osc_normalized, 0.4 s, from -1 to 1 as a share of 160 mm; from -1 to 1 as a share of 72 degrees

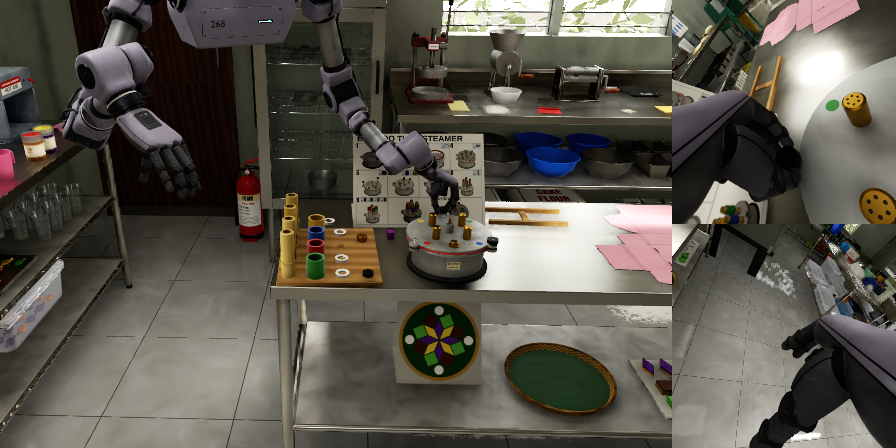R 481 -311 413, 0 0 -100, 82 57 0, 96, tips 15 -12 123, 26 105 124, 5 106 125, -16 106 122, -40 102 103. L 287 503 117, -1 0 -100, -5 -100 0, 22, tips 15 -29 124, 22 -67 125, 5 -65 124, -11 -40 61, -27 -38 56. Base. Camera 1518 -524 806, -79 43 -43, 48 88 0

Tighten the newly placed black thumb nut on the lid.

[0.000, 0.000, 0.000, 0.000, 0.000, 0.000, -1.00, 0.000, 0.000, 0.000, 0.000, 0.000, 0.000, 0.000, 0.000, 0.000, 0.000, 0.000, 0.000, 0.000, 0.000, 0.000, 0.004, -0.001, 0.003, 0.001, 0.001, -0.617, 0.84, 0.005, 0.017, 0.007, 0.000, -0.008, 0.005, 0.000, -0.009, 0.003, -0.001, -0.006, -0.026, 0.000, -0.006, -0.015, 0.000, 0.000, 0.000]
